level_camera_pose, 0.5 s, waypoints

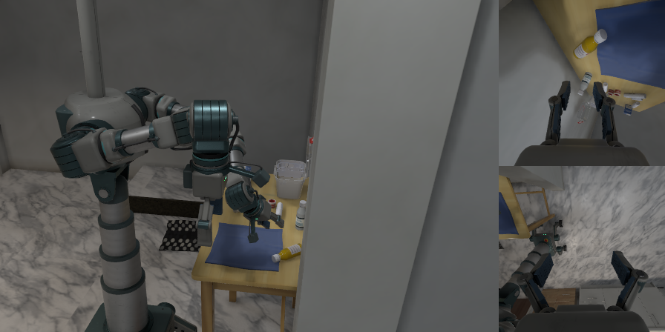R -57 448 660, 0 100 0, -11 0 -99, 96. L 105 743 1134, 52 72 46, -85 36 39, 40. Base. Camera 909, 2 43 90, 100 -4 0
R486612415500600500489500401096 L526686533552572546415536539040 B500500500

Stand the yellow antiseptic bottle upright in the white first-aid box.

L526703533564565542441506580040
